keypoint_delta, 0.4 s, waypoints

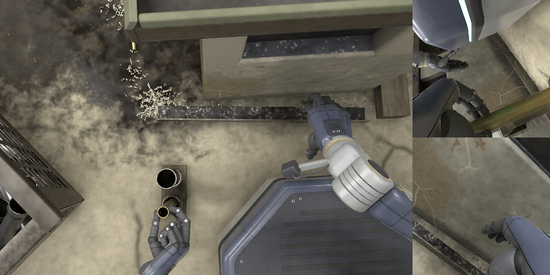R 218 750 90, 0 100 0, -6 0 100, 96, tips 15 -12 123, 21 106 124, 4 106 125, -13 107 122, -28 104 102. L -97 770 -99, -22 34 92, -97 1 -24, 18, tips 13 -31 124, 22 -63 125, 4 -64 125, -10 -43 56, -22 -42 51. Camera 978, -1 100 9, 100 1 0

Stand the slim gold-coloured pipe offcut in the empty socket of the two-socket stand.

R500501500 L500499499504503501495503499t500501500i500499500r500500500l501501501
